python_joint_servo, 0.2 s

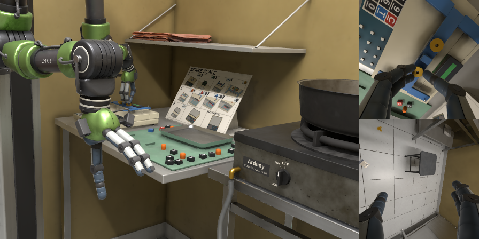R joints 35 -22 118 0 -100 0, 336 -398 148, 48 -34 -81, 66 -47 58, 126, tips 0 -75 146, 12 74 147, -12 74 147. L joints 89 2 90 13 -54 160, 107 684 112, 0 0 -100, 29 96 0, 14, tips 0 16 145, 12 -15 146, -12 -16 147. Torso joints 844. Base. Camera 498 -1076 423, -8 97 -21, 99 9 5
right.servo_j([0.608, -0.389, 2.058, 0.002, -1.743, 0.007])
right.gripper.move(0.126)
right.move_thumb(0.000, -0.075, 0.146)
right.move_index(0.012, 0.074, 0.147)
right.move_middle(-0.012, 0.074, 0.147)
left.servo_j([1.556, 0.038, 1.565, 0.221, -0.939, 2.799])
left.gripper.move(0.014)
left.move_thumb(0.000, 0.016, 0.145)
left.move_index(0.012, -0.015, 0.146)
left.move_middle(-0.012, -0.016, 0.147)
torso.move(0.844)
base.move(0.000, 0.000, 0.000)

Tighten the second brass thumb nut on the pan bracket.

right.servo_j([0.607, -0.389, 2.059, 0.002, -1.742, 0.008])
left.servo_j([1.603, 0.060, 1.530, 0.459, -1.041, 2.383])
left.gripper.move(0.007)
left.move_thumb(0.000, 0.011, 0.143)
left.move_index(0.012, -0.011, 0.145)
left.move_middle(-0.012, -0.011, 0.145)
